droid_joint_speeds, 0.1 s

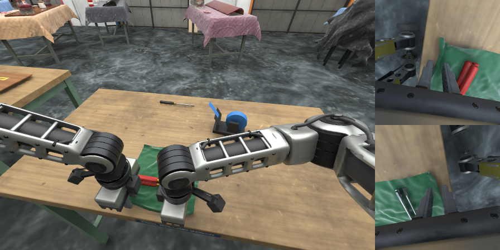R joints 72 9 -98 112 69 -87 22, 276 32 875, 0 0 -100, -99 12 0, 20. L joints 98 46 -127 131 73 -63 -10, 299 171 876, 0 0 -100, 99 -12 0, 19. Torso joints 446. Base. Camera 123 4 1325, 73 3 -68, 5 -100 0

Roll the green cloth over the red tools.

[-0.02, 0.01, -0.03, 0.00, -0.04, 0.03, 0.00, 0.82, -0.22, 0.08, 0.20, -0.04, -0.08, -0.13, -0.06, 0.82, -0.014, 0.000, 0.000, 0.00]
